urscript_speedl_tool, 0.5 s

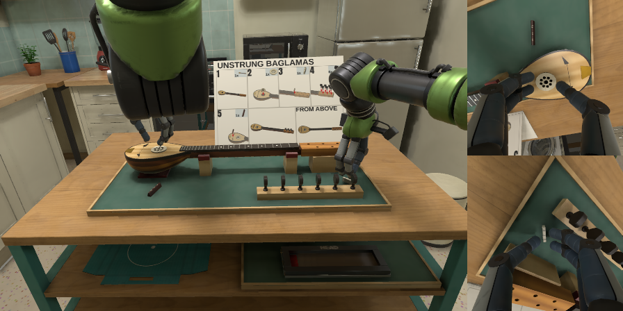R 269 360 632, -9 99 -8, -74 -12 -66, 13, tips 0 -16 145, 12 14 146, -12 14 146. L -219 284 710, 0 100 0, -92 0 39, 34, tips 0 26 145, 12 -25 146, -12 -25 147. Base. Camera 1289, -2 44 90, 100 5 0

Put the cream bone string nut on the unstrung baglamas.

speedl(in_tool([0.002, 0.000, 0.016, 0.00, 0.00, 0.03]), a=5) # right
rq_move(228) # right
set_thumb([0.000, 0.000, 0.000]) # right
set_index([0.000, 0.000, 0.000]) # right
set_middle([0.000, 0.000, 0.000]) # right
speedl(in_tool([0.000, 0.000, 0.000, 0.00, 0.00, 0.00]), a=5) # left
rq_move(187) # left
set_thumb([0.000, 0.000, 0.000]) # left
set_index([0.000, 0.000, 0.000]) # left
set_middle([0.000, 0.000, 0.000]) # left
set_base([0.000, 0.000, 0.000])
